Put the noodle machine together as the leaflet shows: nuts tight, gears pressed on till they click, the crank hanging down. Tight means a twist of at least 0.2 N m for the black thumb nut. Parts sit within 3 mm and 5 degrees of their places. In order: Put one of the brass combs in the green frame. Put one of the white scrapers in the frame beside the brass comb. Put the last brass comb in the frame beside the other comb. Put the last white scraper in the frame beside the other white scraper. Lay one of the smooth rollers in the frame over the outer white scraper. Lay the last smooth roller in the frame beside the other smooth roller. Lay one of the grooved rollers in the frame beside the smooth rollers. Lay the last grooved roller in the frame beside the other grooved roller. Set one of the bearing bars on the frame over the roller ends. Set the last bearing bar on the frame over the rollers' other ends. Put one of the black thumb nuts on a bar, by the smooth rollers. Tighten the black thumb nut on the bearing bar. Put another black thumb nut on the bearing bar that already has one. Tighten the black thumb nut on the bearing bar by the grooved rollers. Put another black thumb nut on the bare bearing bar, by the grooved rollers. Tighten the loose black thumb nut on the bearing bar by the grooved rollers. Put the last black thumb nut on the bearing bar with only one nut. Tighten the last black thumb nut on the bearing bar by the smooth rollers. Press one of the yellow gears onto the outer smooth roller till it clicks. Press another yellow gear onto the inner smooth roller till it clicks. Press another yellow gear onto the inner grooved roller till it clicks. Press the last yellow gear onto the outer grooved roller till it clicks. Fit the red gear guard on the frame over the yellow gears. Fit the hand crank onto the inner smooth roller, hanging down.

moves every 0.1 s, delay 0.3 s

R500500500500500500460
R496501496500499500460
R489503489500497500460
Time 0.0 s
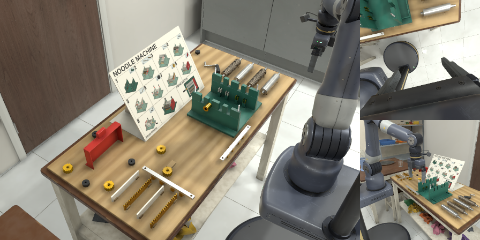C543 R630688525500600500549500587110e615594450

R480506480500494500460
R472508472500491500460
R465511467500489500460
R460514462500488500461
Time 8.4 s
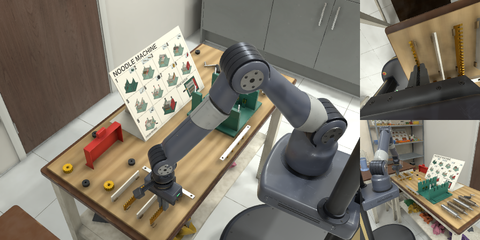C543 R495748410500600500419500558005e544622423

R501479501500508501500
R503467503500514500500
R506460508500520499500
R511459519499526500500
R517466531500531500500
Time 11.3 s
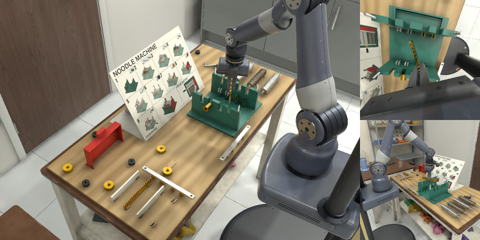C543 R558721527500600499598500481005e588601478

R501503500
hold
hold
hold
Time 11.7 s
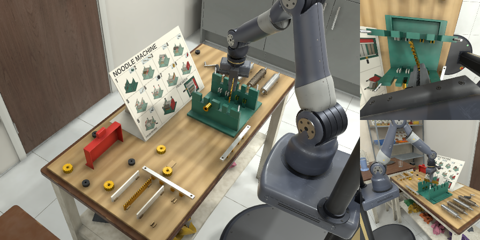C543 R559724530500600500597500477005e588603481

hold
hold
R500500499
hold
R500499499
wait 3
R501501499
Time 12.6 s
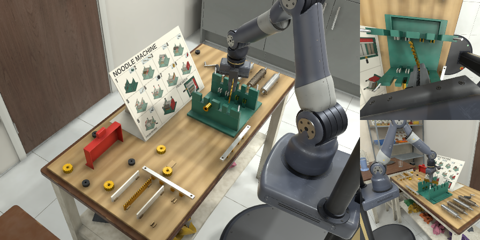C543 R558724530500600500597500477005e588603481

R501510499500501500500
R500519499500504500500
R499524500500511500500
R499524501500518500500
R500518501500519500500
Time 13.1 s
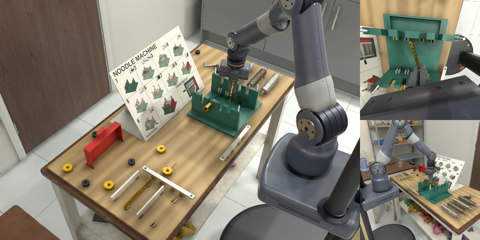C543 R558729529500600500597500474005e586605483

R501510501500516500500
R501507500500513500500
R500507500501510500500
R500506499
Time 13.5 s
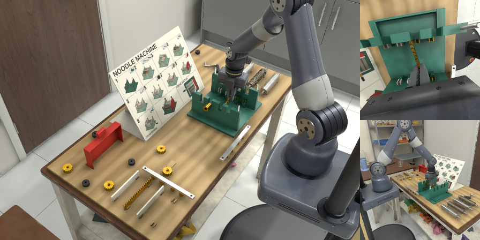C543 R558737530500600499587500450005e583609488

R500504499500502500500
R501502499
R501502498500500500500
R502502498
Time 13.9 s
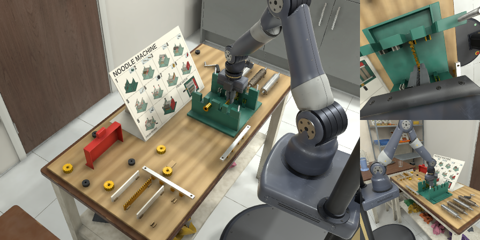C543 R558740530500600500582500442005e582610490

hold
R503503498
hold
R503503498
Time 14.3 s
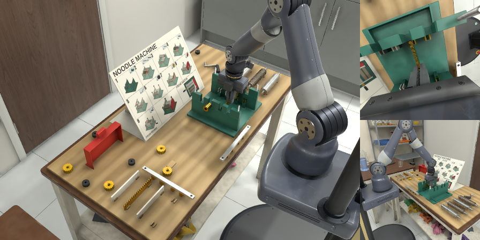C543 R558740530499600500581501442005e582610490

hold
R502504498
R501503499
R500504500
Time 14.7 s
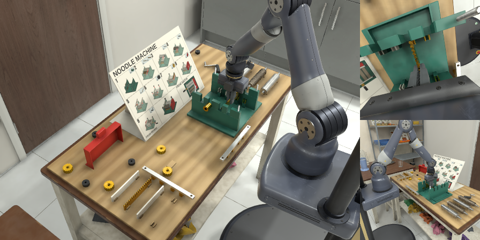C543 R559740529499600500582500442005e582610490

R500505500
R500506500
R500505500
R500503500
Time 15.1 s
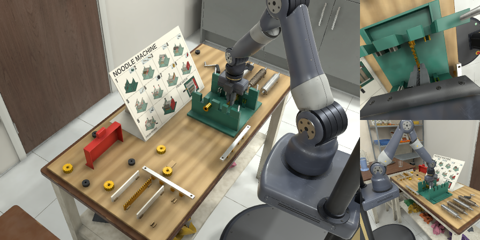C543 R559742529500600500582500442005e581612491

hold
hold
R501500499500500500514
R501500499500500500511
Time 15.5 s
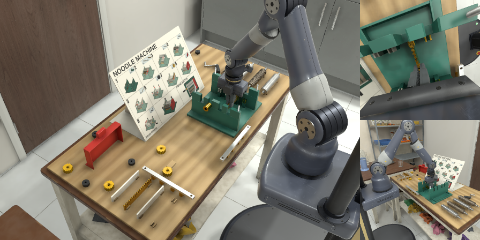C543 R558744529500600500582500442005e580613492

hold
hold
R500494500
R500485501
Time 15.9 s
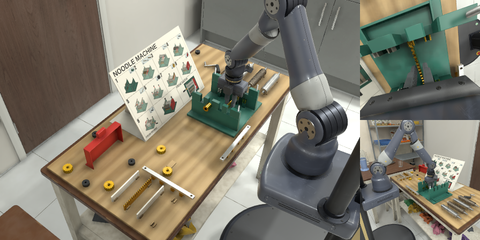C543 R559744529500600500582500442016e580613492

R500474500500498501500
R501466499500495501500
R500465496500491500500
R497468491500486499500
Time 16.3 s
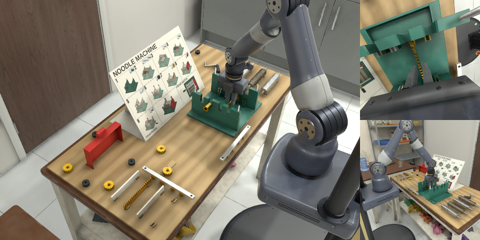C543 R558738530500600500582500443016e583609489

R490476481500479500517
R481486469500472500500
R473494458500466500500
R468500451499463500500
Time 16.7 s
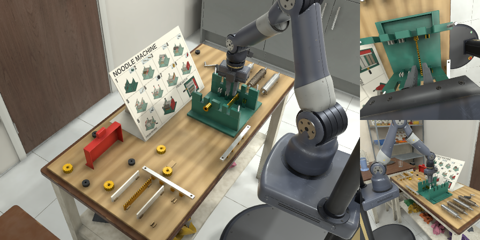C543 R555724523499600500594501467023e587602479

R466503448499462500500
R467504447500463500500
R467504448500463500500
R466504450499463501500
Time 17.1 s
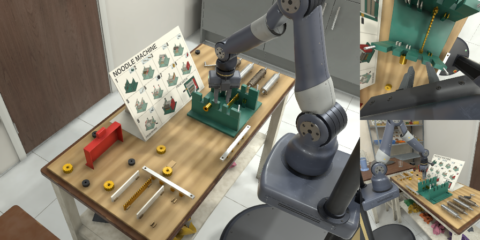C543 R541724502500600500597500523033e582600468

R466504451499463501500
R465503449499462500500
R465503449499463500500
R465503448499463501500
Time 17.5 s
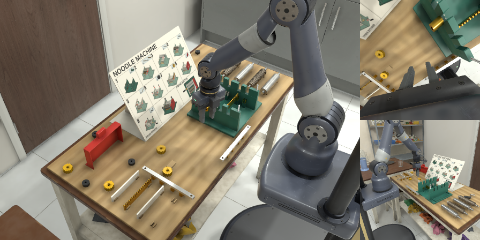C543 R528726483500600500575500566033e574600460

R465502448500462501500
R466501448500462500500
R466502447499462500500
R465503448499463501500
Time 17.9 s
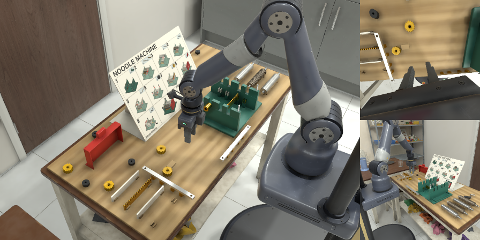C543 R512727461500600501528499596033e566603450

R466504448499463501500
R466505449499463500500
R468509452499463500500
R473515459500465500500
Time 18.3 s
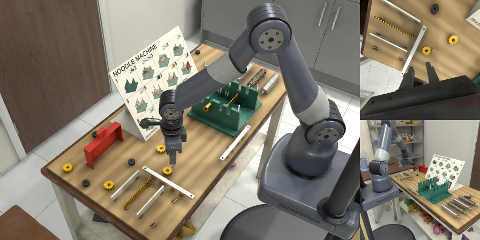C543 R497728438500600501471499596033e556609440

R481520471500472501500
R489524482499479501500
R495522493499486501500
R499516498499492500500
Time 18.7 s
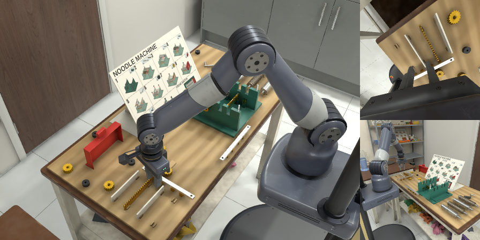C543 R485734420500600501428500569033e546618430

R501508500500496500500
R501502501
hold
hold
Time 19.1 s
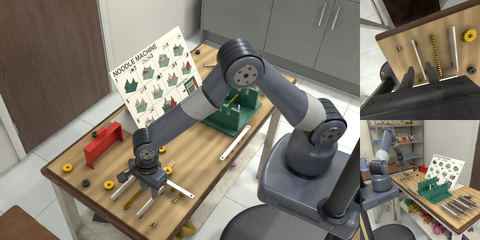C543 R483742418500600500418500558033e542623429

hold
hold
R501499501
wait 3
R502507501
R503515500
R502521500
R501522500499500501500
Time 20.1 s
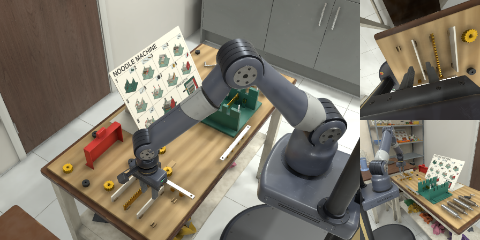C543 R484742418500600500418500558033e542624429

R500518500
R501512500
R501506500
hold
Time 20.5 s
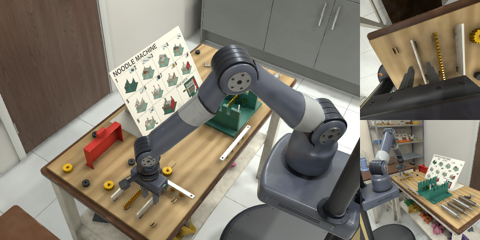C543 R484751418500600500418500558033e538629428

hold
R501499500500500500468
hold
hold
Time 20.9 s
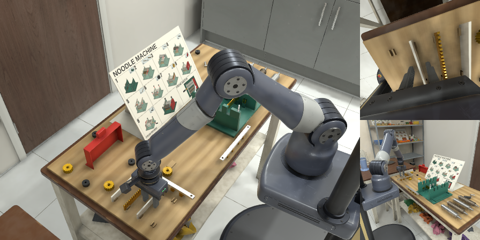C543 R484754418500600500418500558033e537630428

hold
hold
hold
R501498500
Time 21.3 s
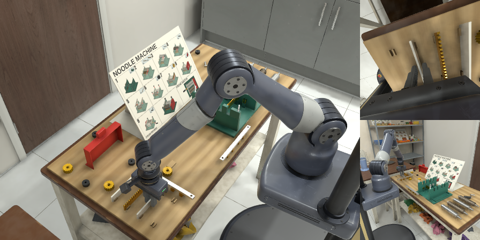C543 R484754418500600500418500558007e537630428

R501493501
R501488501
R501486502
R502488501
